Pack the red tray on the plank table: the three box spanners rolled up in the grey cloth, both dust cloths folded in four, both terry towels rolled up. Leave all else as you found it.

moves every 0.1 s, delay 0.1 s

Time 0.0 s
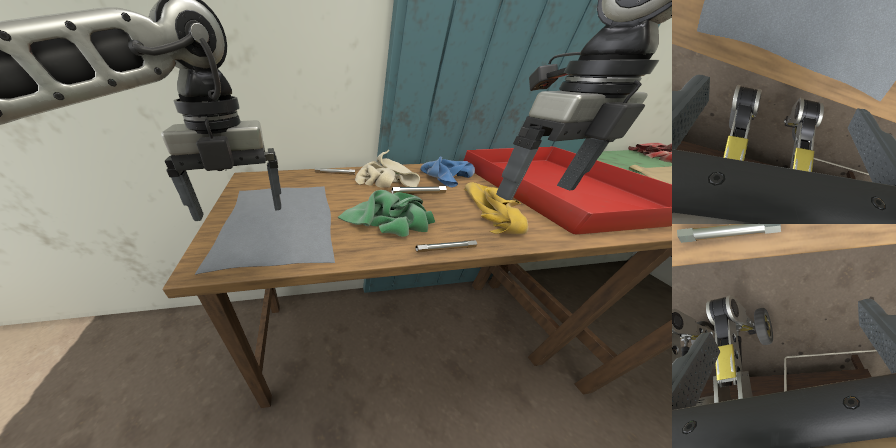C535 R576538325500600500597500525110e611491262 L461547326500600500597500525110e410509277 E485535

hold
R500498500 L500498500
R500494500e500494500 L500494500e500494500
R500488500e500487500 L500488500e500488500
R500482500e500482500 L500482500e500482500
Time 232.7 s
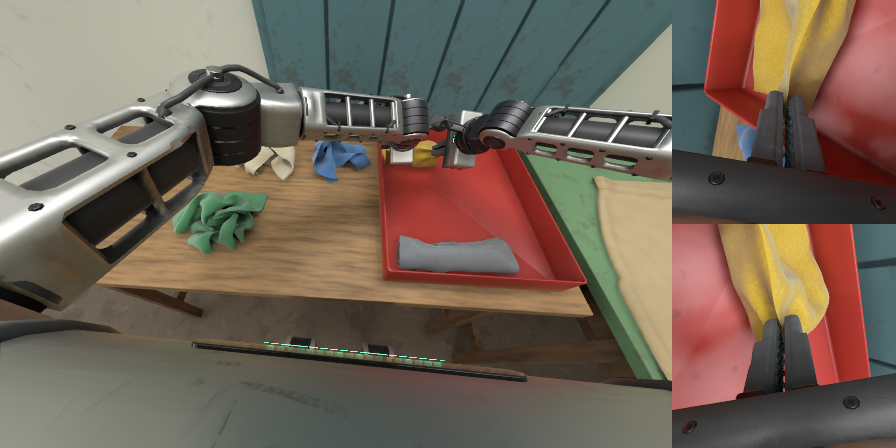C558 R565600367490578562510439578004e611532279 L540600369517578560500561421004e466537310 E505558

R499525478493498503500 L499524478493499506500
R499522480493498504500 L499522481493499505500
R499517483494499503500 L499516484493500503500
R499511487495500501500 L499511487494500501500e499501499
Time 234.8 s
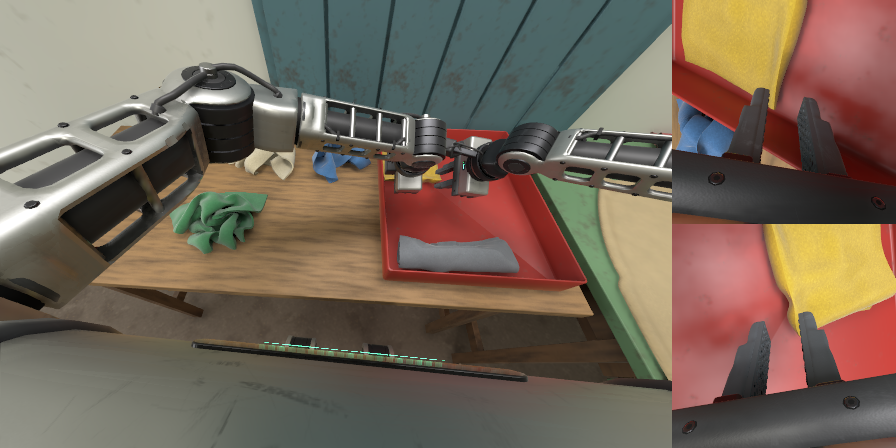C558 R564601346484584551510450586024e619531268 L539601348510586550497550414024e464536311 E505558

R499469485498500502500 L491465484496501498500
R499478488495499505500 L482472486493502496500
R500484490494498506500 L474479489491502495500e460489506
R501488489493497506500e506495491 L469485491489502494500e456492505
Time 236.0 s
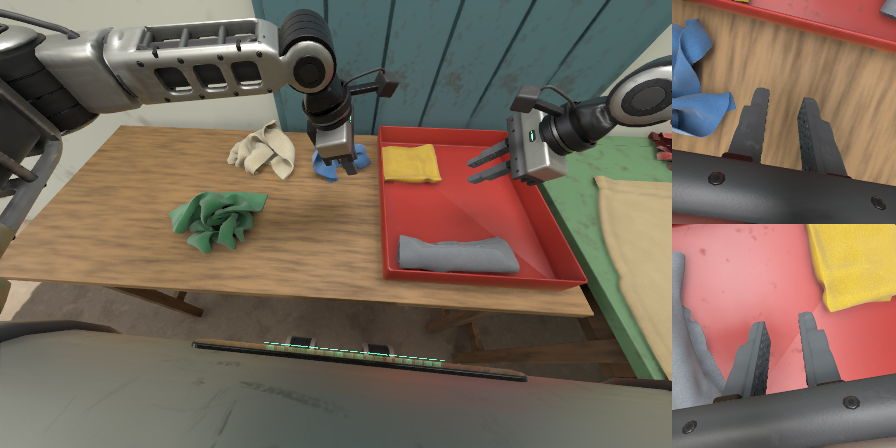C558 R567579329463588531512472595024e626523252 L506578334531593517496519402024e418528310 E505558

R508491487494498506500 L464495494489502494500e465502481
R508492487494498506500 L464495494490502494500e468503480
R508493487495498505500 L463497494492502496500e470504479
R509493488 L463497496495502498500e471500478
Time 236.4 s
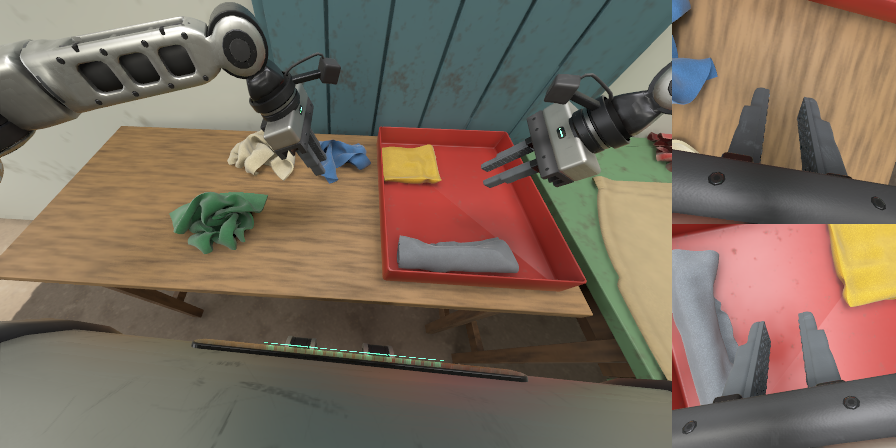C558 R570575323454586522511481598024e627523247 L491576331540592502494504400024e403530301 E505558

R507495492498500501500 L474498497498501499500
L489500499
hold
hold
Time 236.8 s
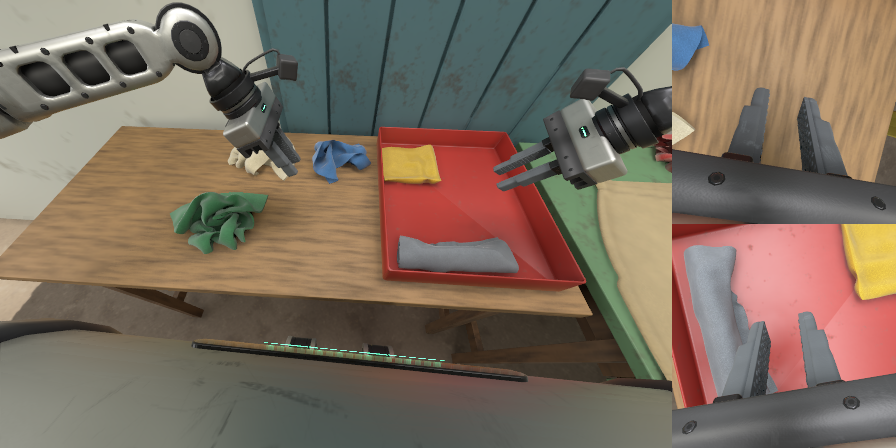C558 R573573320451585519511485598024e628523243 L480575330543590497493500400024e394530295 E505558

L503502505498492501504
L507504510496485502500
R500500500 L509505512496482503500
L508505512496482503500
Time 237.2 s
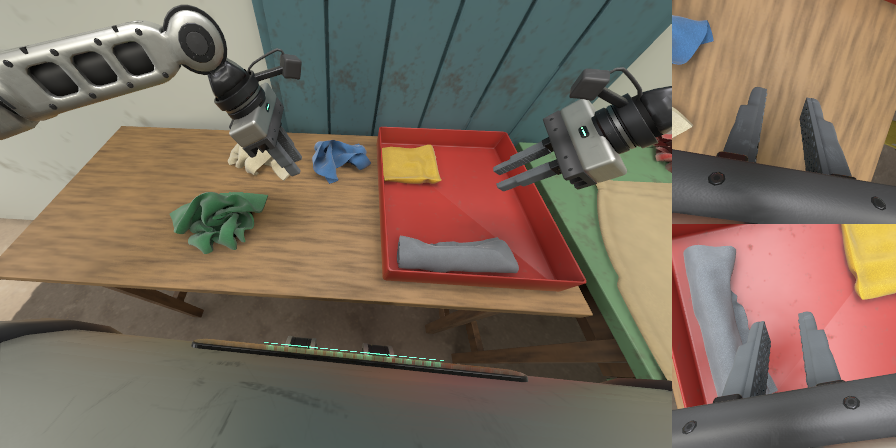C558 R573573320451585519511485598024e628523244 L481576332541591499504497400028e396530297 E505558

L507505512496482503500
L508506512496482503500
L508507512497481503504
L508507511497481502503
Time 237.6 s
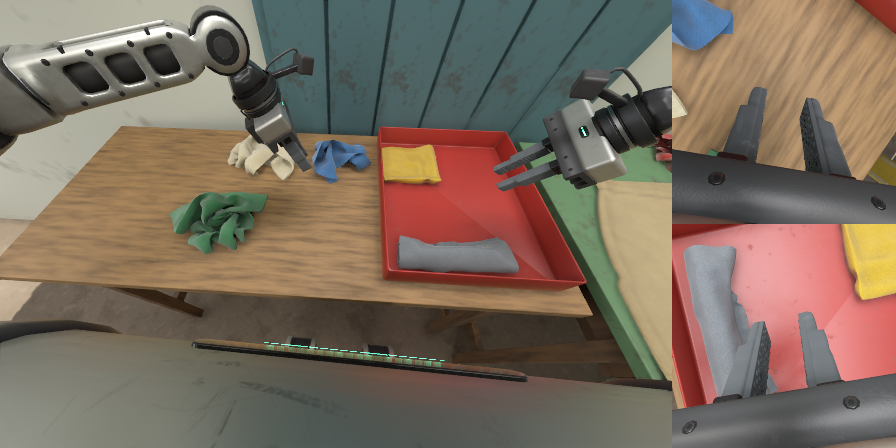C558 R573573320451585519511485598024e628523243 L485579337537593504530492405028e401530300 E505558

L507507511497482502500
L507507510496482503500e512496508
L507508510496482503500
L507507511496482502503
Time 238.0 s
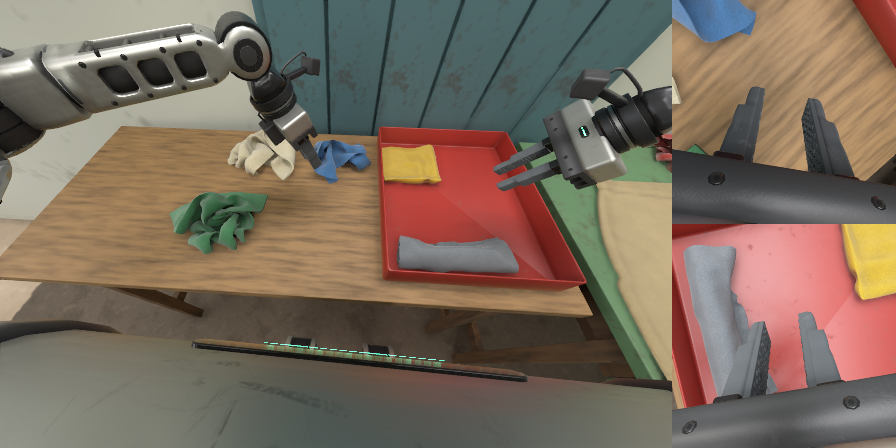C558 R573573320451585519511485598024e628523243 L487581341532594508552489415031e406530304 E505558

L506508510496482502500
L506509510497482503504
L506510509497482503500
L506510509496482503500
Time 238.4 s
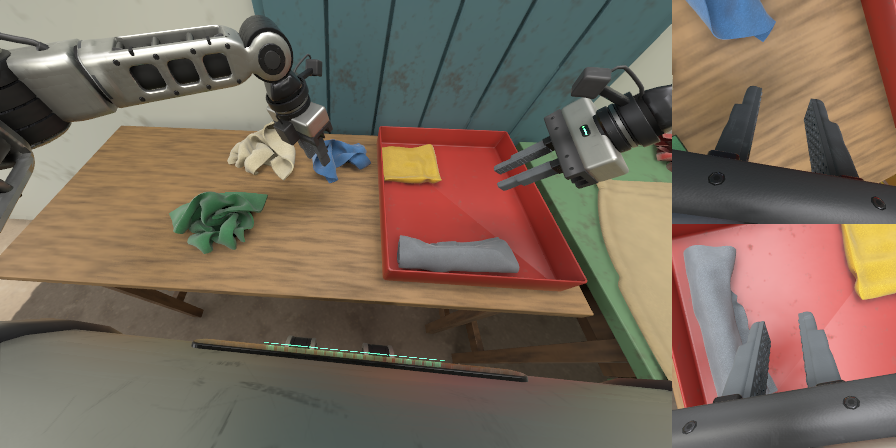C558 R573573320451585519511485598024e628523243 L491585346525596511575487436035e413530307 E505558

L506510509496482502500
L506510508496482502503
L505510508496482503500
L505511508497482503500
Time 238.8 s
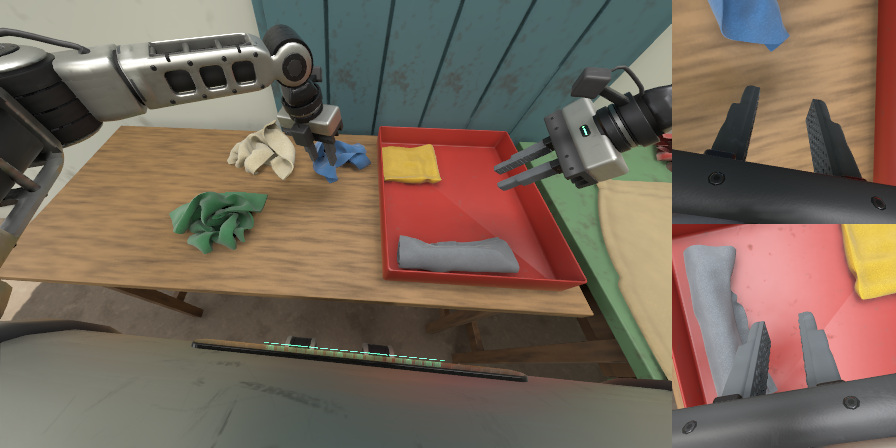C558 R573573320451585519511485598024e628523243 L493589350519598511590487459038e419532310 E505558

L505511507497482502500
L505512506496482502503e516502504
L504512507496482503500e517500504
L504512506496482503500
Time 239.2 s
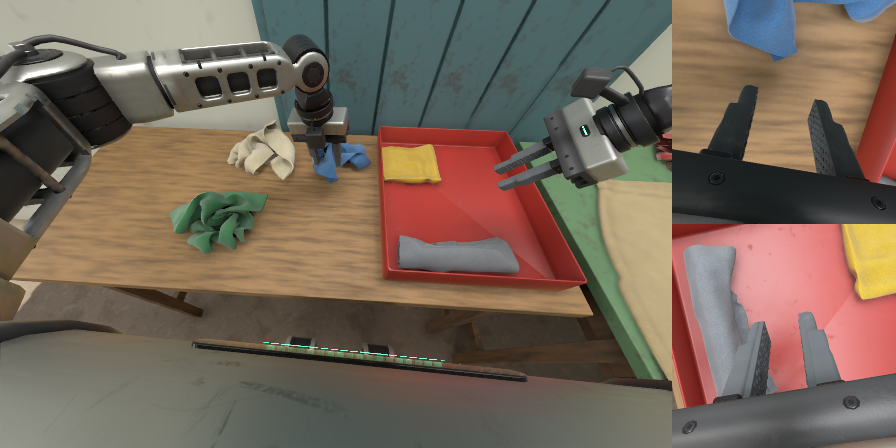C558 R573573320451585519511485598024e628523243 L495594353512599509598489485041e426533312 E505558

L504513505496482503500
L503513505497482502503
L503513504497482502500
L502513503496482503500
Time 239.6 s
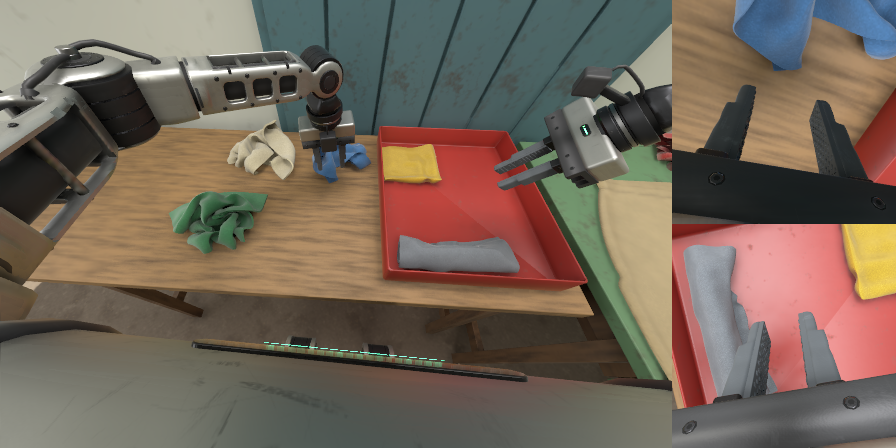C558 R573573320451585519511485598024e628523243 L497599355507600506599493509044e434535313 E505558

L503514502496483503500
L502515503497483502500
L501515502498487502500
L501514501498492501504
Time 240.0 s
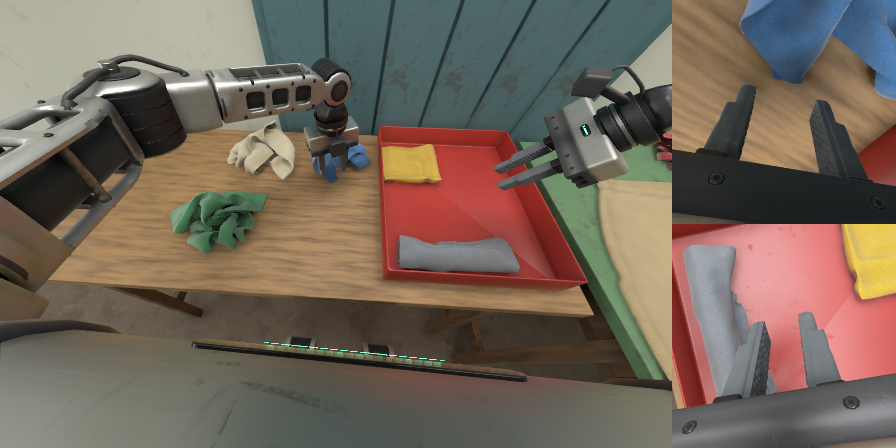C558 R573573320451585519511485598024e628523243 L498605357501600501592498538044e440538313 E505558

L501514501
L501514501
L500514500501500500497
L500511500
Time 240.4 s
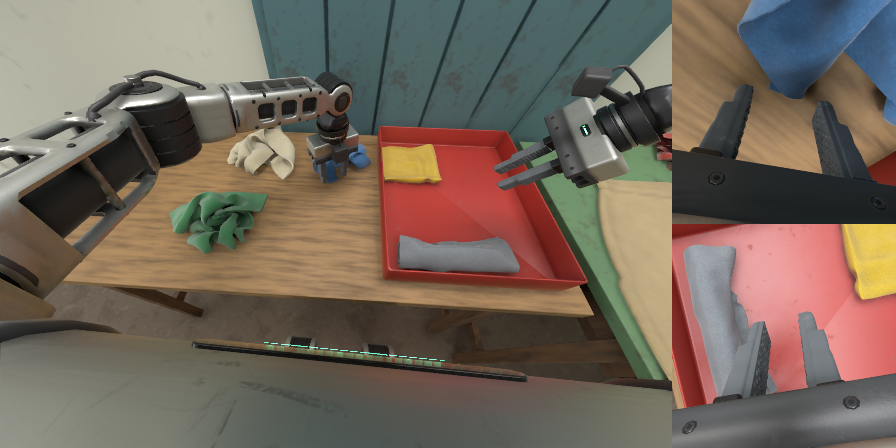C558 R573573320451585519511485598024e628523243 L498611357500600499589500545048e444541312 E505558

L500506501
hold
hold
hold
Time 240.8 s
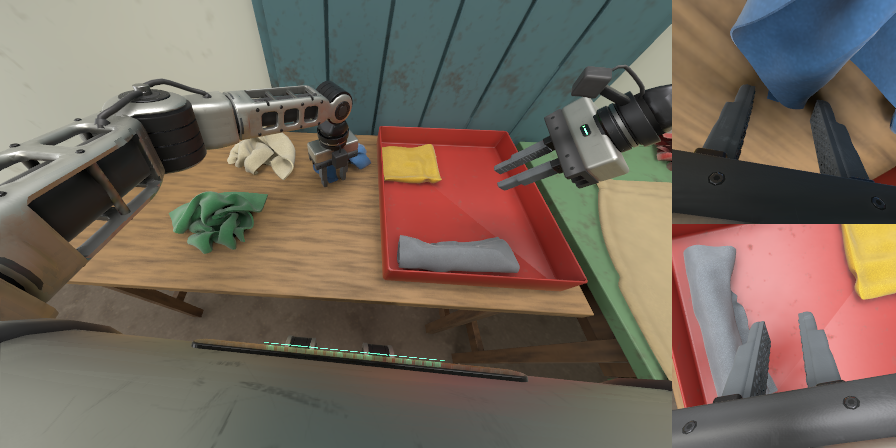C558 R573573320451585519511485598024e628523243 L498614357500600500589500545045e444543312 E505558

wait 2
L500501500
L500502500
L500504499
L500504499
L500504500
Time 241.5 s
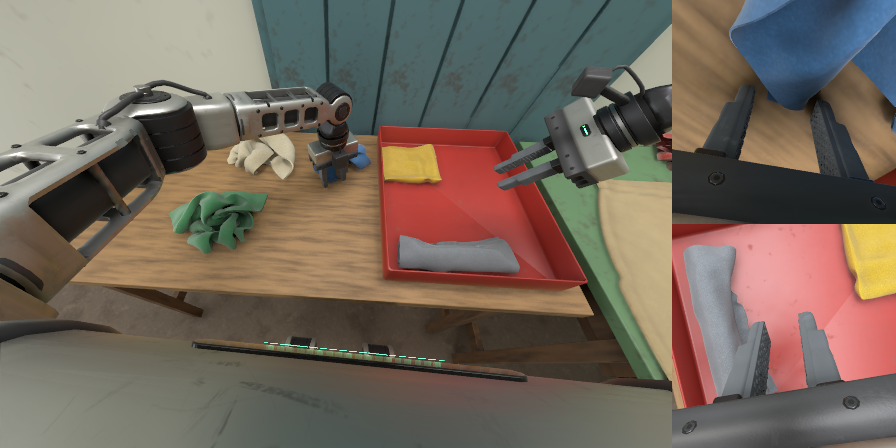C558 R573573320451585519511485598024e628523243 L498615357500600500589500545045e444543312 E505558

L500505500
hold
L500504500
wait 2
L500504500500500500495
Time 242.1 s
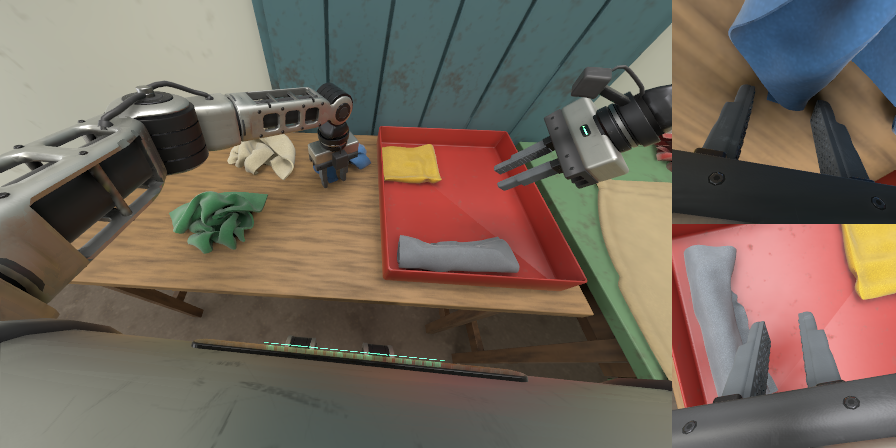C558 R573573320451585519511485598024e628523244 L498615357500600500589500545045e445544312 E505558

hold
hold
hold
L500503500500500500494
hold
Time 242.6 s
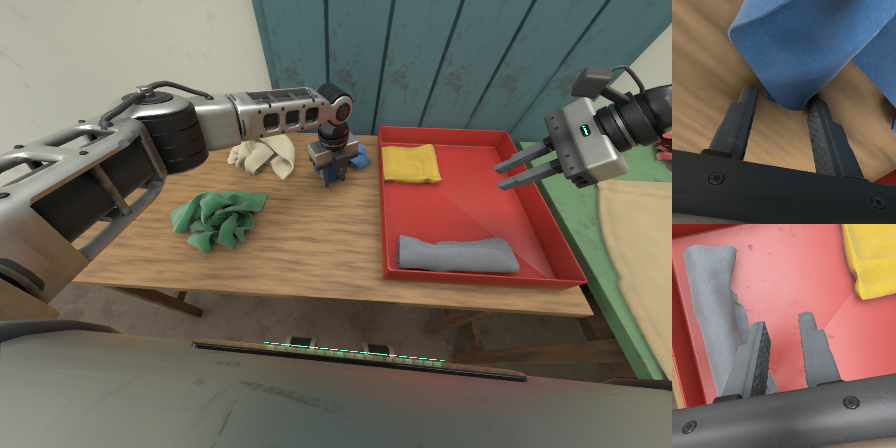C558 R573573320451585519511485598024e628523244 L498615357500600500589500545040e445544312 E505558

hold
hold
L500504500500500500494
hold
hold
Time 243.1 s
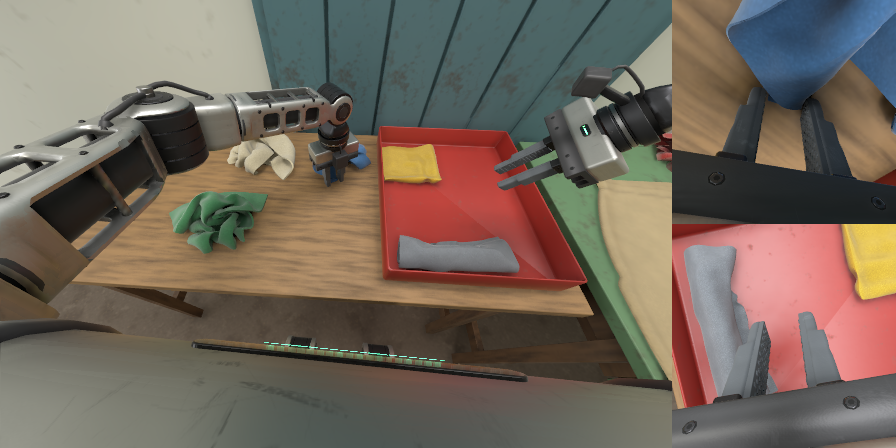C558 R573573320451585519511485598024e628523244 L499615357500600500589500545029e445544312 E505558

L499503499
L499503499500500500490
hold
L500504500500500500504
hold
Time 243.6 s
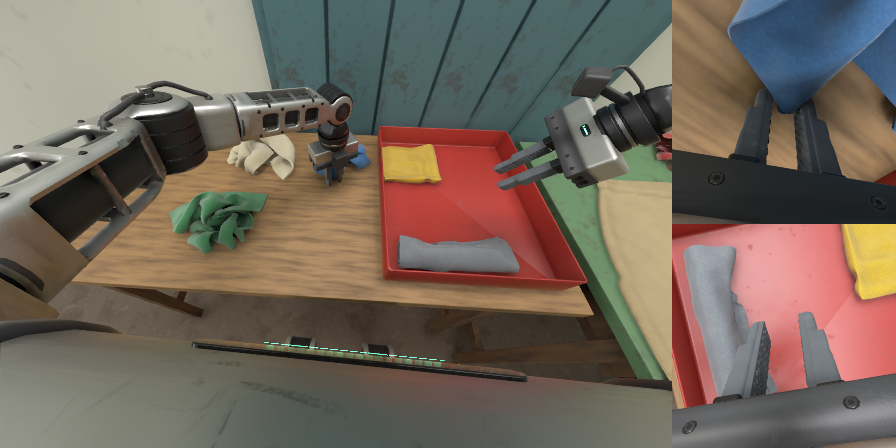C558 R573573320451585519511485598024e628523244 L498615357500600500589500545019e445544312 E505558

hold
L499503500
L499503500500500500490
L499503500500500500490
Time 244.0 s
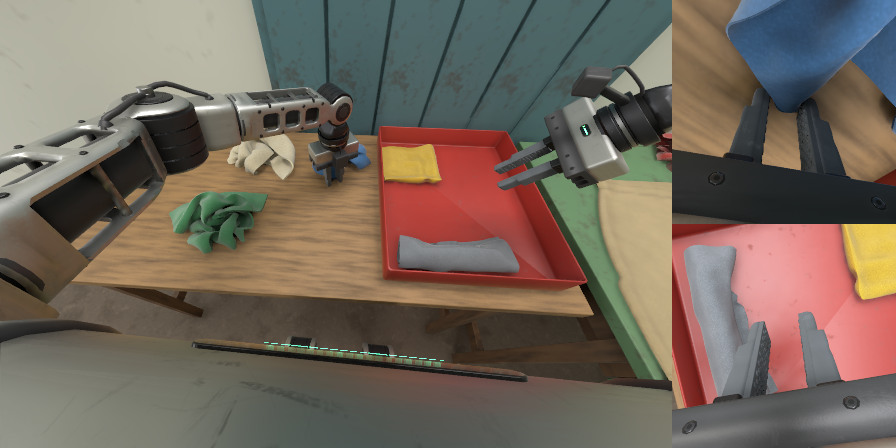C558 R573573320451585519511485598024e628523244 L498615357500600500589500545023e445544312 E505558

L499503500500500500504
hold
L499504500500500500493
L499503499500500500491
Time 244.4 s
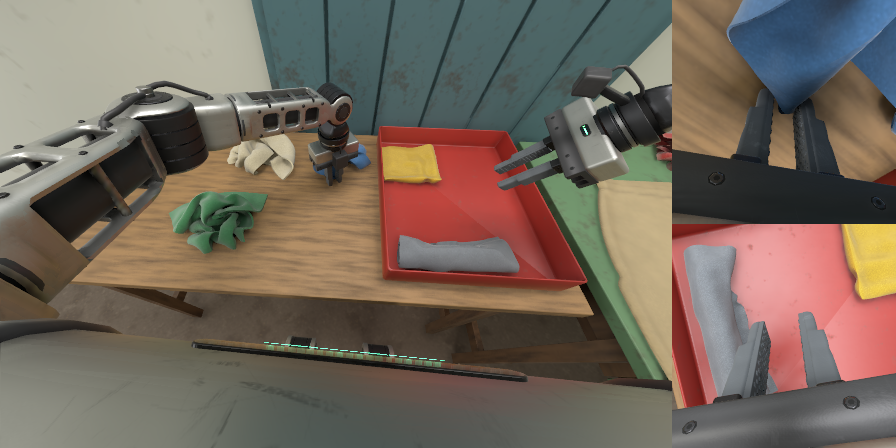C558 R573573320451585519511485598024e628523244 L499615357500600500590500545017e445544312 E505558

L499503499500500500491
L500503500500500500505
hold
hold
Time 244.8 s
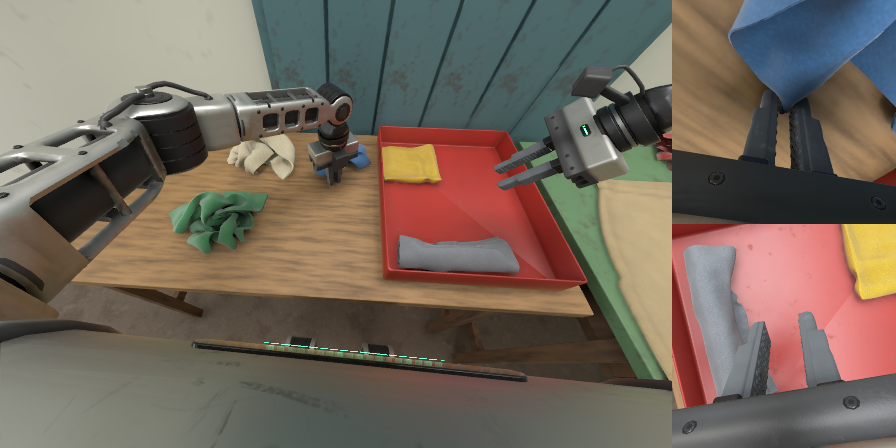C558 R573573320451585519511485598024e628523244 L498615357500600500590500545011e444544312 E505558

L499503500499500500495
hold
L499503500500500500500
L500503500500500500504
L500503500500500500495
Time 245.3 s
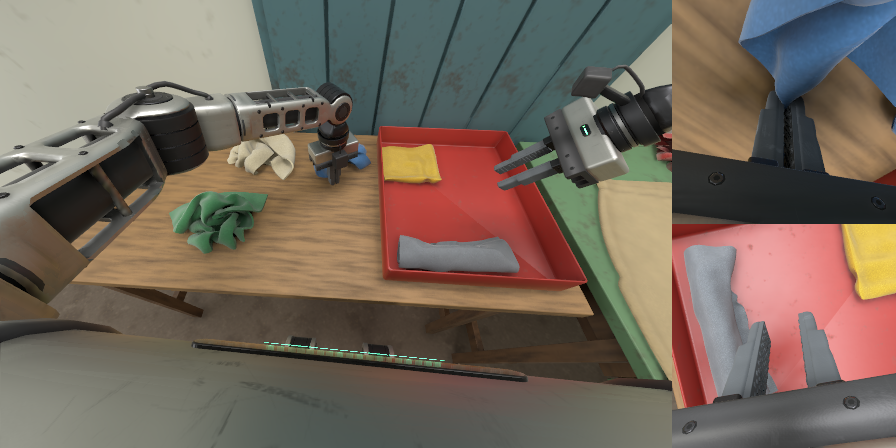C558 R573573320451585519511485598024e628523244 L498615357500600500590500545003e445544312 E505558

hold
hold
hold
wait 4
L499483499
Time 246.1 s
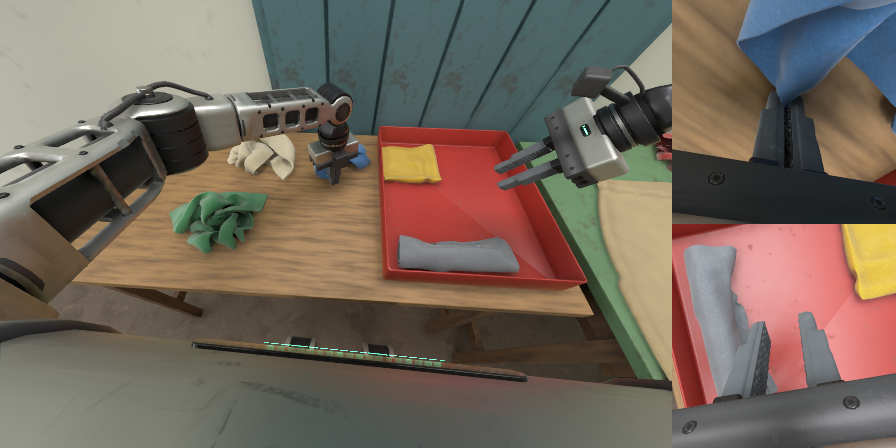C558 R573573320451585519511485598024e628523244 L498615357500600500590500545002e445544312 E505558

L499464498
L499453498
L498456496
L498458494e491478503
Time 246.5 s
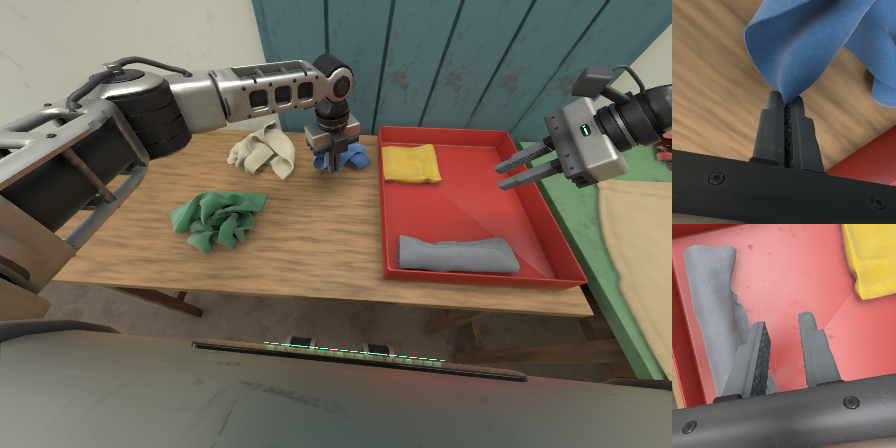C558 R573573320451585519511485598024e628523244 L498603356500600500590499545002e441538313 E505558

L498459493e491477502
L498459492500501499500e489478501
L497460490500502498500
L497460489500504497500
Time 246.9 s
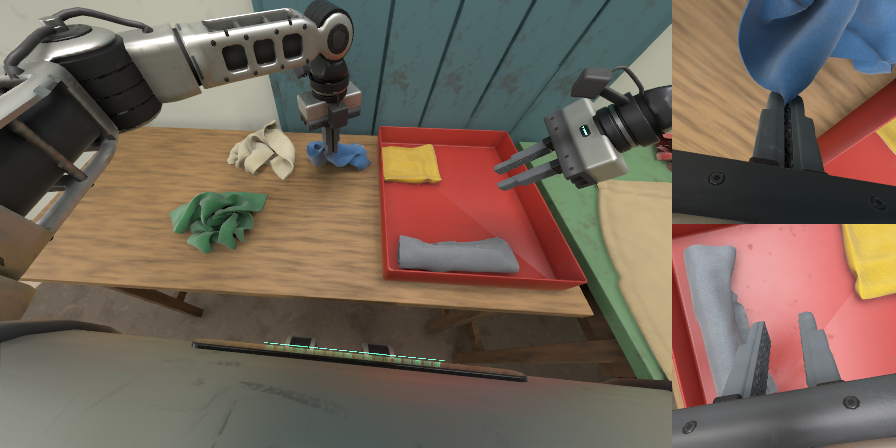C558 R573573320451585519511485598024e628523243 L497583353501600501590498544002e436529314 E505558

L497461489500505495500
L497461488500505494500
L497461486500506494500
L496461485500506495500
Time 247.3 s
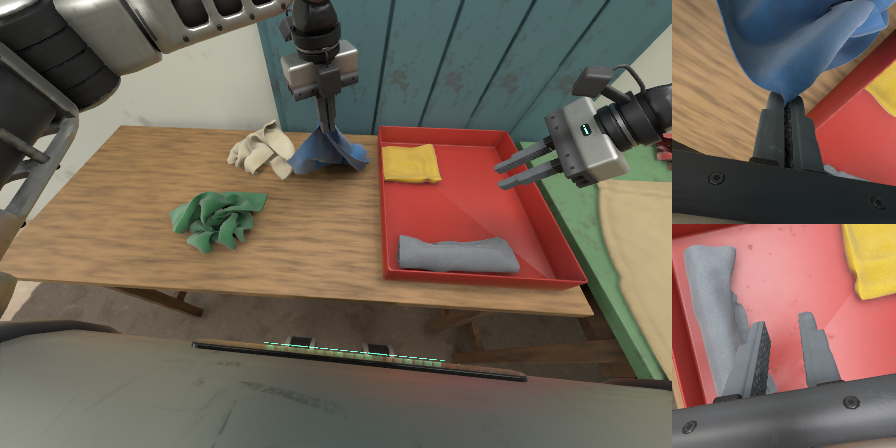C558 R573573320451585519511485598024e628523243 L496566348509600501592492537002e429522313 E505558

L496462485500506495500e485485495
L496462484500505495500e487484495
L496463483500505494500e486485494
L495463482501506494500
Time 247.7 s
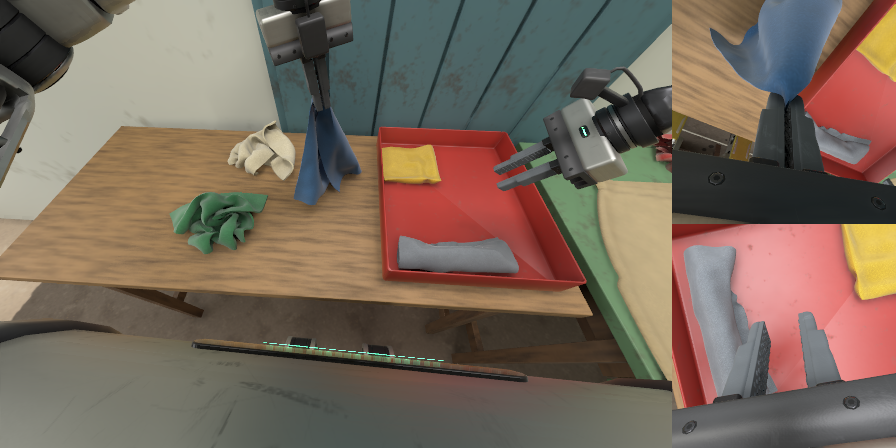C558 R573573320451585519511485598024e628523243 L494550341516599500594484530002e423517311 E505558

L495463482501506495500
L495464481500506495500
L495464480500506494500
L494464480500506494500
